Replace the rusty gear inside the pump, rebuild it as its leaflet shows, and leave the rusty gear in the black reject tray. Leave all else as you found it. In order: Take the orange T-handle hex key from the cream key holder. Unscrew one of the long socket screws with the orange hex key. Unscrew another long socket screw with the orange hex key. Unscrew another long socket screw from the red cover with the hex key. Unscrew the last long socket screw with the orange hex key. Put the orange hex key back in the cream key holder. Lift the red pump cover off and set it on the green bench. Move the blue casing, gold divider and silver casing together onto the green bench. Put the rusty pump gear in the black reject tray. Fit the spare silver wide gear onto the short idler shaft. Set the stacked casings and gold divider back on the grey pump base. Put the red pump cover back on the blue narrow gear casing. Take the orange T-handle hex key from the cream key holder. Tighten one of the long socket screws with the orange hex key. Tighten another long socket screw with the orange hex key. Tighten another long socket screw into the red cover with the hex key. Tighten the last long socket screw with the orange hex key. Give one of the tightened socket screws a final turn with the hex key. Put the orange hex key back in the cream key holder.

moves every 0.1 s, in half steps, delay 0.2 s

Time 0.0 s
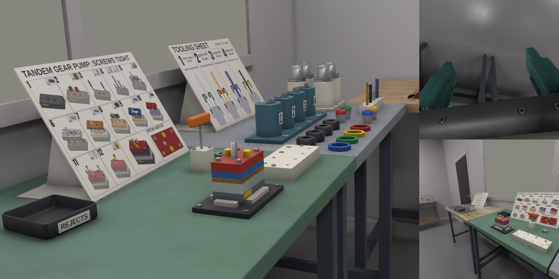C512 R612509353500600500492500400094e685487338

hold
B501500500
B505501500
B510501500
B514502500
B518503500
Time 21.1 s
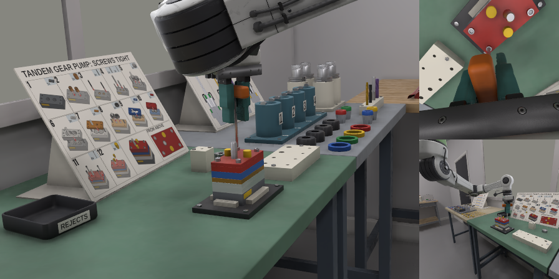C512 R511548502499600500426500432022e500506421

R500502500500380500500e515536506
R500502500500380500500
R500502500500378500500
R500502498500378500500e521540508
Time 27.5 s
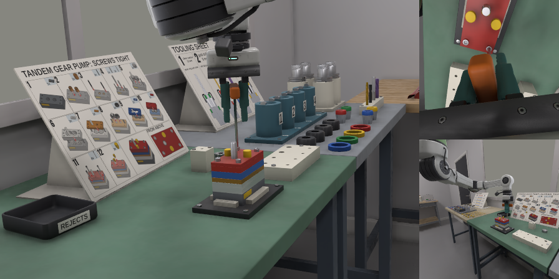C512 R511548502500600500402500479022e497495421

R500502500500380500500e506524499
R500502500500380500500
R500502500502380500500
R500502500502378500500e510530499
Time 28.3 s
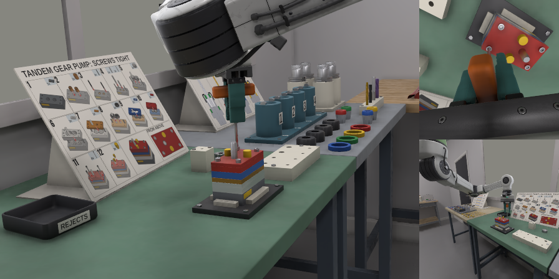C512 R511548502500600499530499404022e500504422

R500502500500400500500e500500498
R500500500500424500500e487468493
R500496500500464500500
R500490500500506502500e492476499
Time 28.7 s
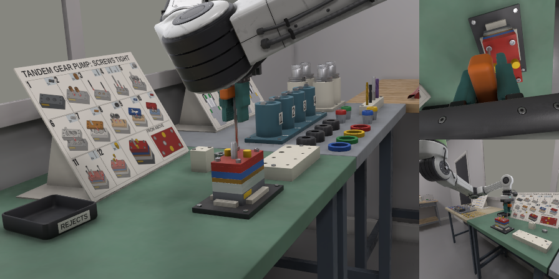C512 R511548501500600500588500453022e501509422

R500486500500540502500e490470499
R500486500500564500500e483448496
R500490500500588498500e485448496
R500490500500606500500e490458497
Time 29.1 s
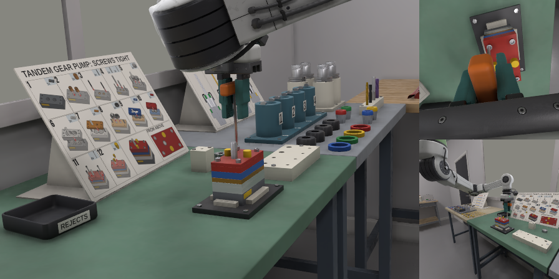C512 R511546502500600500583500444022e499502421

R502494500500614500500e494472499
R500496500500616500500
R500498500500618500500e496478498
R500500500500618500500
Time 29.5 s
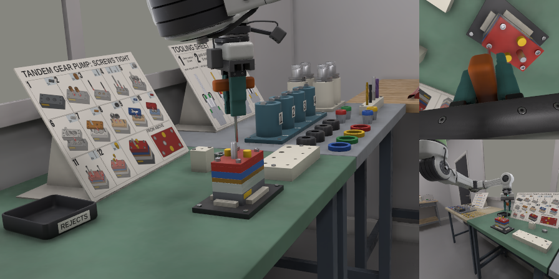C512 R511544502500600500520500402022e496493421

R500498500500616500500
R500500500498616500500e496482500
R500500500498618500500
R500498500500618500500e496478498
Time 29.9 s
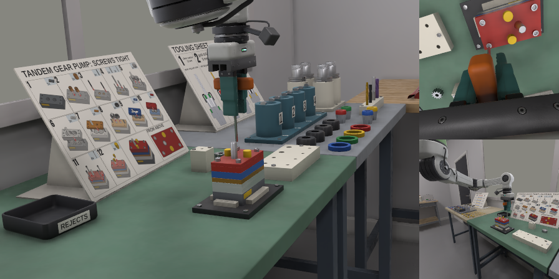C512 R511544502500600500438500422022e496489420

R502498500500616500500
R502498500500616500500
R502498502500618500500e498484498
R500500500500618500500
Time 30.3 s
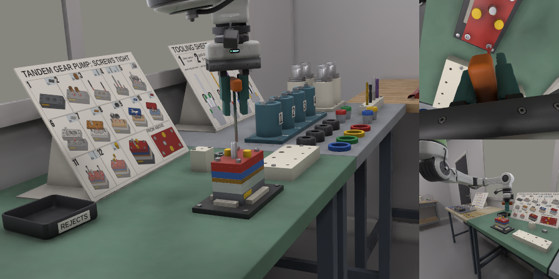C512 R511544502500600500400500497022e495485421

R500500500500618500500
R500500500500616500500
R500498500500616500500
R500498500500618500500
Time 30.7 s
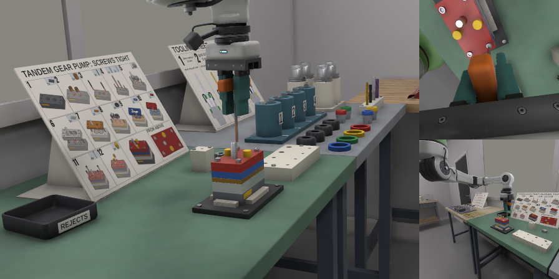C512 R511544502500600500442500581022e495483421

R500500500500618500500
R502500500500618500500e498486498
R502498500500618500500
R500498498500614500500
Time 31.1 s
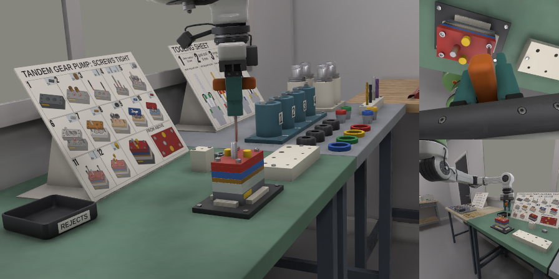C512 R511544502500600500514500599022e494482421

R500498500500598500500e500492500
R500500500500576500500
R500500500500542500500
R500500500500514500500
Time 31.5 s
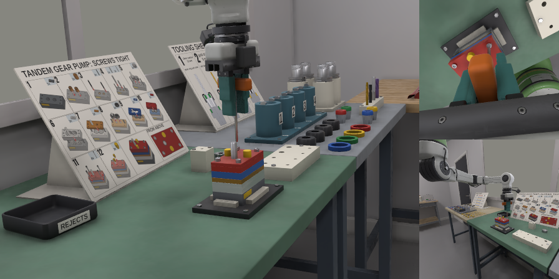C512 R511544502500600500583500556022e494479421

R500498500
hold
R500500500500500500500
R502508500
R502518500
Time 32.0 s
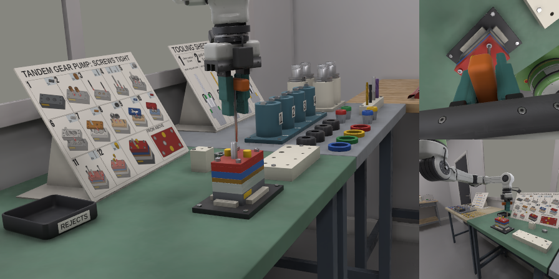C512 R511544501500600500586500551022e494480421

R500518500
R500510500500496500500
R500504500500472500500e500500500
R500502500500440500500
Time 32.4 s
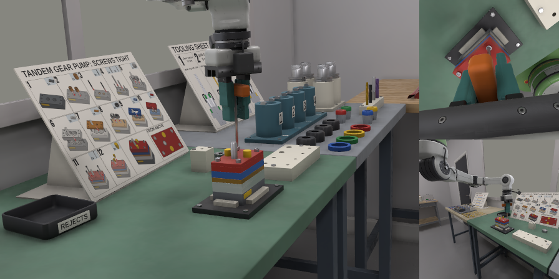C512 R511547502500600500586500550022e494481421

R500502500500410500500
R500502500500390500500e502514500
R500502500500382500500
R500502500500380500500e502514500
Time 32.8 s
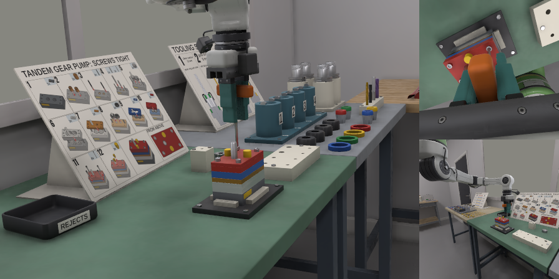C512 R511548502500600500551500586022e495483421

R500502500500380500500
R500502500500380500500e502514498
R500502500500380500500
R500502500500380500500
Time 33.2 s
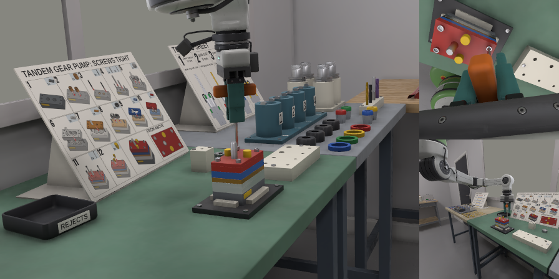C512 R511547502500600500477500597022e495486421

R500502500500380500500e504520500
R500502500500380500500
R500502500500380500500e504520502
R500502500500378500500
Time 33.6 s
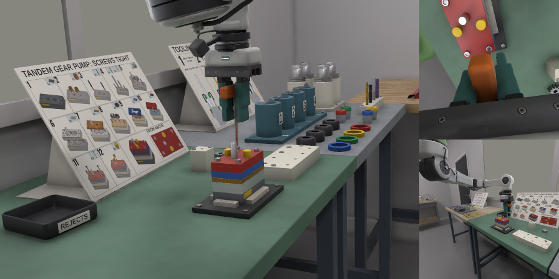C512 R511547502500600500410500544022e496489421

R500502500500378500500e504522500
R500502500500380500500
R500502500500380500500
R500502500500380500500e508528499
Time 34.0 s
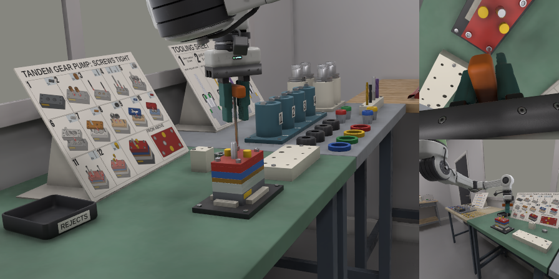C512 R511547502500600500414500449022e497495421

R500502500500380500500
R500502500500380500500e508528499
R500502500500380500500
R502502500502380500500e510530501
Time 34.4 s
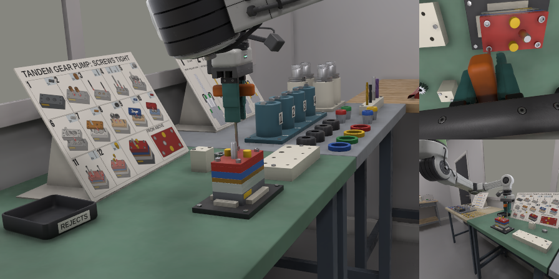C512 R511547502500600499474499403022e498499421

R502502500500380502500
R502502500500382500500e510530501
R500502500500400500500e502504498
R500500500502424500500e500496496
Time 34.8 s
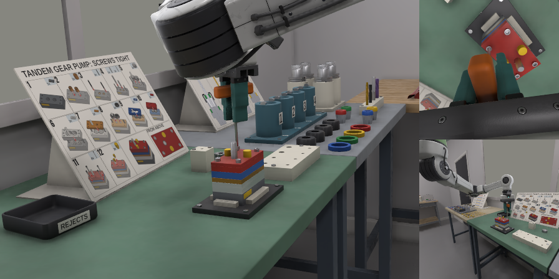C512 R511547502500600500559500419022e500505422

R500496500500466500500
R500490500500506500500e490472497
R500486500500540500500e483452494
R500486500500562500500e485456496
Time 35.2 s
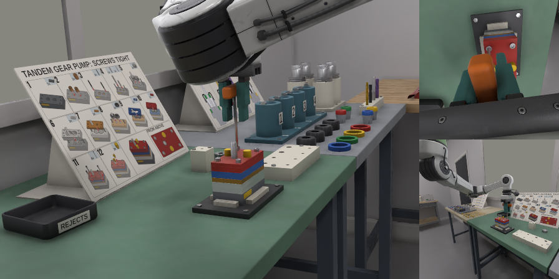C512 R511547502500600500592500461022e500506422

R500490500500588500500e490466497
R500490500500606500500e492470497
R500492500500614500500e494474497
R502496500500616498500e496480498
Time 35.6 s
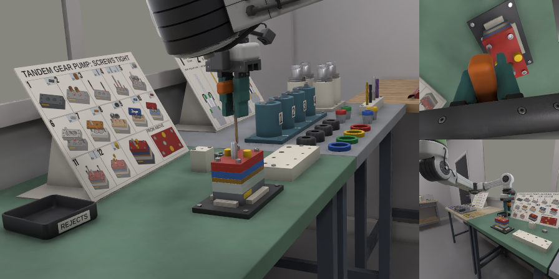C512 R511545502500600500566500425022e497497421

R500500500500618498500
R500500500500618500500e496480498
R500500500500616500500
R500498500500616500500e496478500
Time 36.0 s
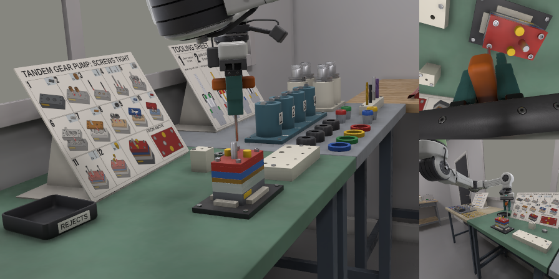C512 R511544502500600500487500401022e496493421

R500498500500618500500
R502498500500618500500e496478498
R500500500500618500500
R500500500500618500500
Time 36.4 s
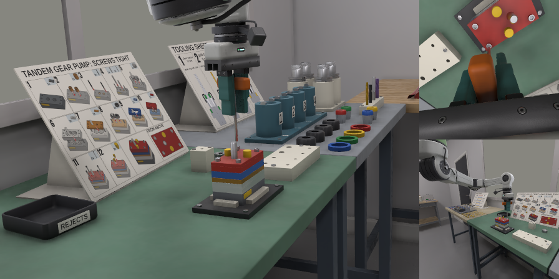C512 R511544502500600500416500446022e495488421

R502500500500616500500e498484500
R502498500500616500500
R500498500500618500500
R500500500500618500500
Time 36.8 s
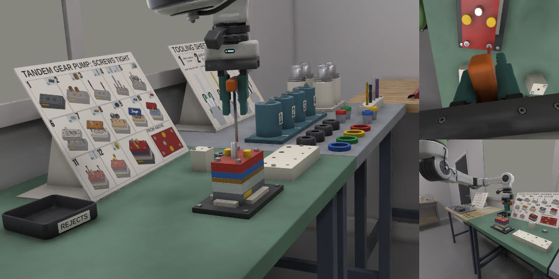C512 R511544501500600500405500530022e495485421

R500498500500618500500
R500498500500616500500
R500500500500616500500
R500500500500618500500e498488498
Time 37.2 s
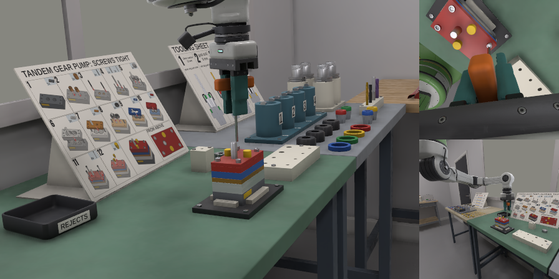C512 R511544502500600500462500592022e495483421

R500498500500618500500
R502498500502614500500
R500498500502598500500e500488496
R500500500500576500500
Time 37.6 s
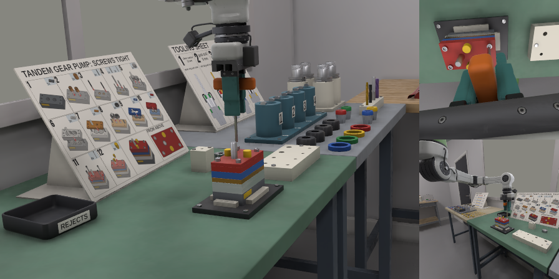C512 R511544501500600500546500589022e494481421

R500498500498542500500
R502500500500516498500
hold
R500500500500500500500
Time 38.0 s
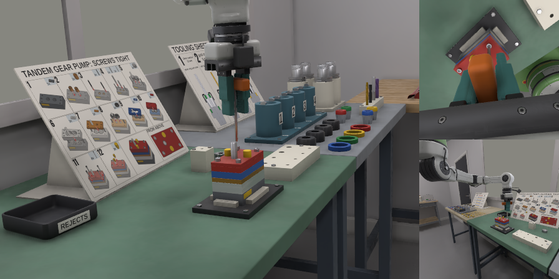C512 R511544501500600500586500550022e494480421

R500500500
R500508500
R500516500
R500516500
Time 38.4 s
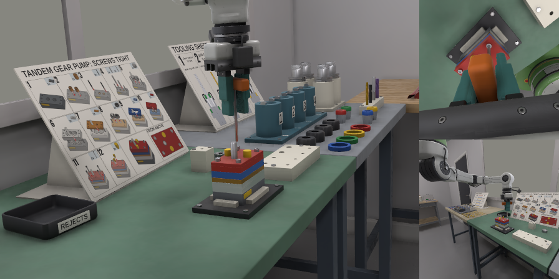C512 R511544502500600500587500550022e494480421

R500510500500494500500
R500504500500470500500
R500502500500442500500
R500502500500412502500e502510502
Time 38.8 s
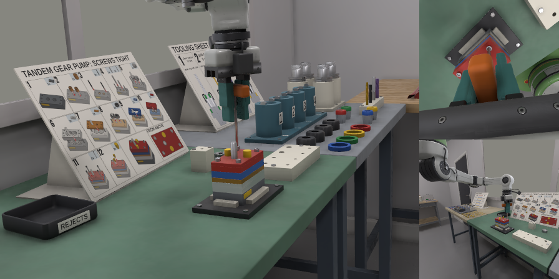C512 R511547501500600500586500551022e494482421

R500502500500390502500
R500502500500382500500e502512500
R500502500500382500500
R500502500500380500500e502516500
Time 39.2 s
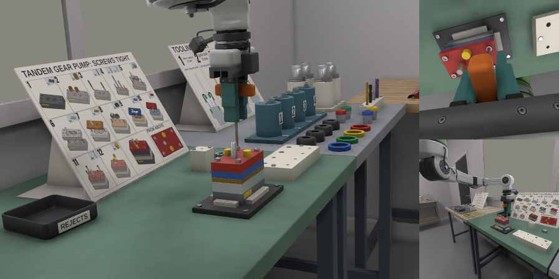C512 R511547502500600500531500595022e495485421

R500502500500380500500
R500502500500380500500e502514498
R500502500500380500500
R500502500500382500500
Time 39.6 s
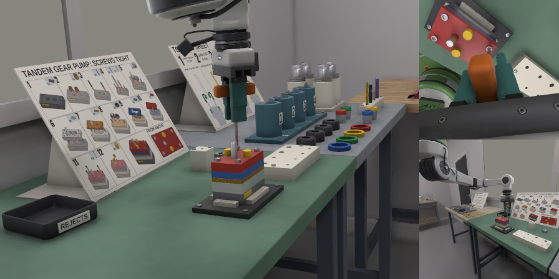C512 R511547502500600500456500590022e495488421

R500502500500382500500
R500502500500380500500e504520500
R500502500500380500500
R500502500500380500500
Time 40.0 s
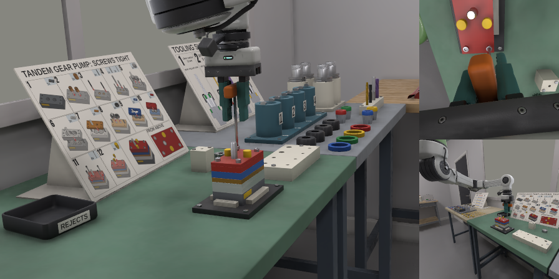C512 R511547502500600500403500523022e496492421

R500502500500380500500e506524499
R500502500500382500500
R500502500500382500500
R500502500500380500500e508530501
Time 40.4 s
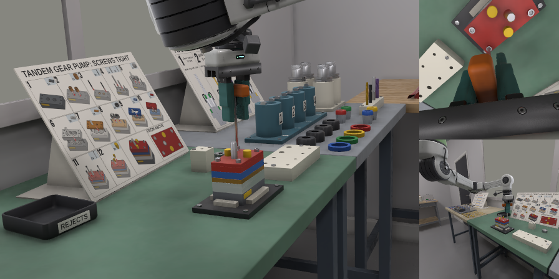C512 R511547502500600500421500439022e497496421

R500502498502380500500
R500502498500380500500
R500502500500380500500e510530503
R502502500500380500500
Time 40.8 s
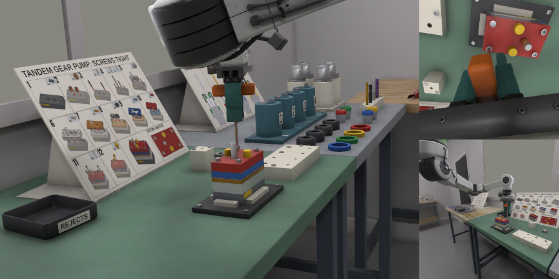C512 R511547502500600500497500400022e499502421

R502502500500384500500e512530503
R500502500500402500500e500498498
R500500500500426500500e487468493
R500496500e487466493
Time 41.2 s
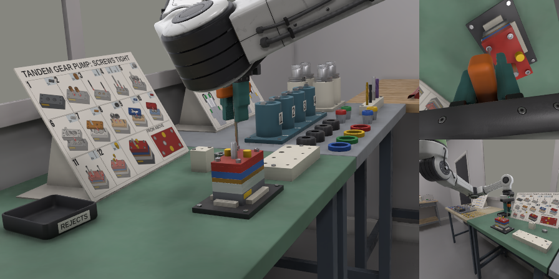C512 R511547501500600500575500434022e501509422

R500490500500506500500e492476499
R500486500500538500500e492476499
R500486500500562500500e488460497
R500488500500586500500e485448496
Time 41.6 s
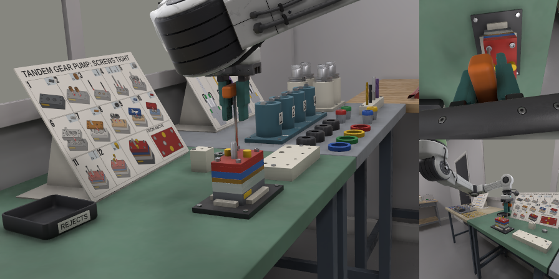C512 R511546501500600500591500458022e499503421

R500490500500602500500e488454497
R500494500500610500500e492466499
R500498500500612500500
R502498500500612500500
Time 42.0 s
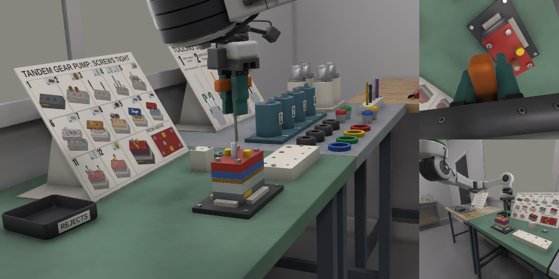C512 R511544501500600500552500414022e496494421

R500500500500612500500e496480498
R500498500500612500500
R500498500500612500500
R500500500500612500500e498482502
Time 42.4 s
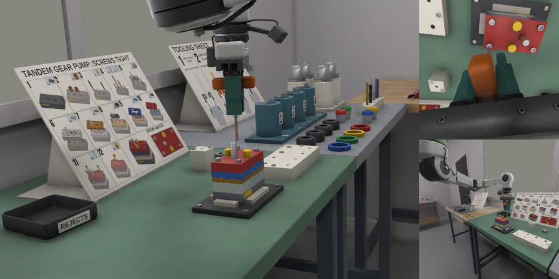C512 R511544502500600500461500408022e495489421

R500500500498612500500
R502498500500612500500
R502500500500614500500e498486500
R500498500500614500500
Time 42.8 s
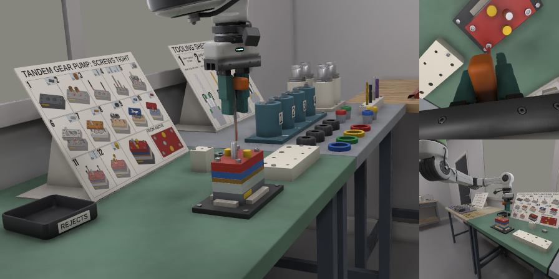C512 R511544502500600500410500457022e495486421

R500498500500612500500e498484502
R500500500500612500500
R502500500500612500500
R502498500500612500500
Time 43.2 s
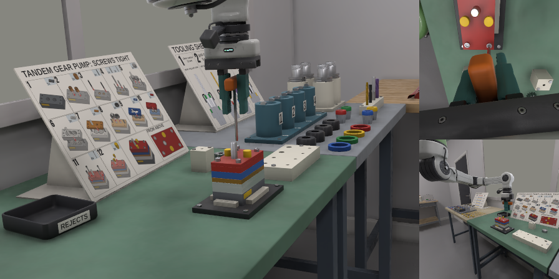C512 R511544502500600500408500538022e495483421

R500498500500610500500
R500500500500594500500
R500500500500572500500
R500498500500542500500
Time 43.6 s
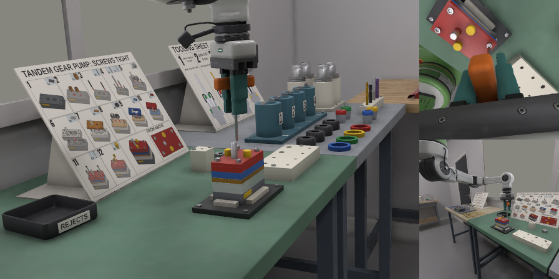C512 R511544501500600500466500594022e494482421

hold
hold
hold
R502510500
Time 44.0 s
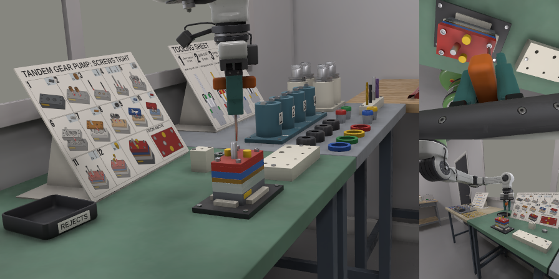C512 R511544501500600500500500600022e494482421

R502518500
R500516500
R500510500500496500500
R500506500500474500500
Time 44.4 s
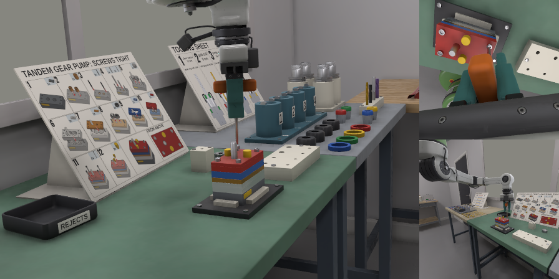C512 R511546501500600500499500600022e495483421

R500502500500444500500e500500500
R500502500500416500500
R500502500500396500500
R500502500500388500500
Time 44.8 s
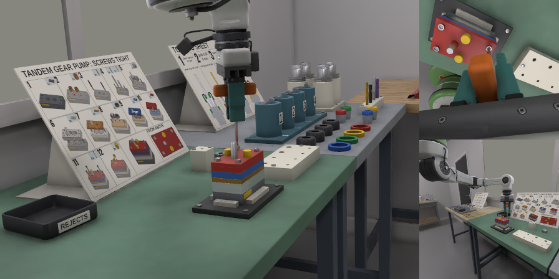C512 R511547502500600500479500598022e495484421

R500502500500386500500e502514498
R500502500500384500500
R500502500500384500500
R500502500500386500500e504520500
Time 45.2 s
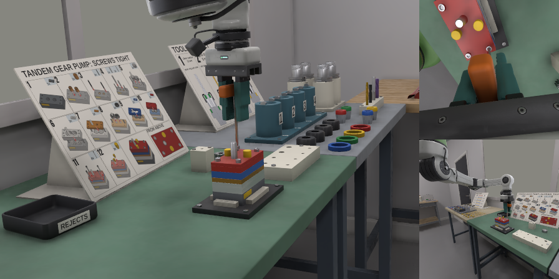C512 R511547502500600500411500545022e495488421

R500502500500386500500
R500502500500384500500
R500502500500384500500e504520500
R500502500500386500500
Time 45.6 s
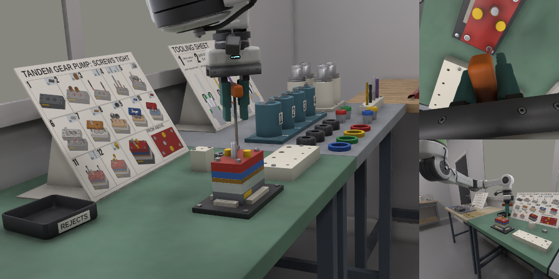C512 R511547502500600500404500473022e496491421

R500502498500386500500
R500502498500386500500e508528499
R500502498500386500500
R500502500500386500500e508528501
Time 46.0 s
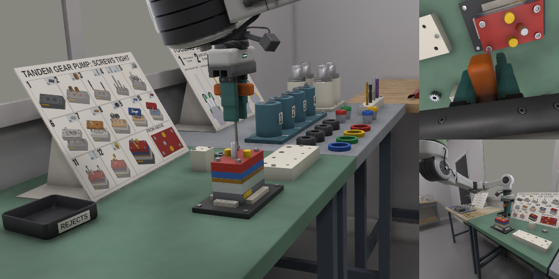C512 R511547502500600500457500410022e497496421

R502502500500384500500
R502502500500384500500e508528501
R500502500500390500500e508524501
R500502500500406500500e500500498
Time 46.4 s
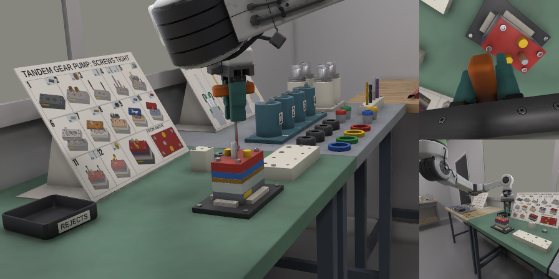C512 R511547502500600500539500408022e499502421

R500502500500426500500e498492496
R502502498500456500500
hold
hold
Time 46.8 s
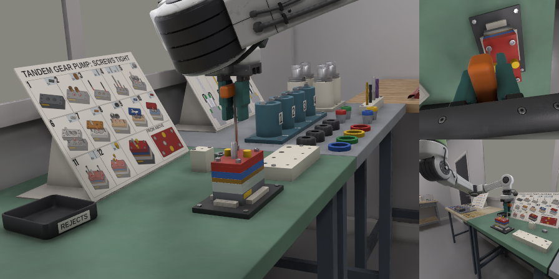C512 R511547502500600500589500454022e499503421

R500502500
R500500500500502500500
R500496500500510500500
R500490500500522500500
R500488500500542500500
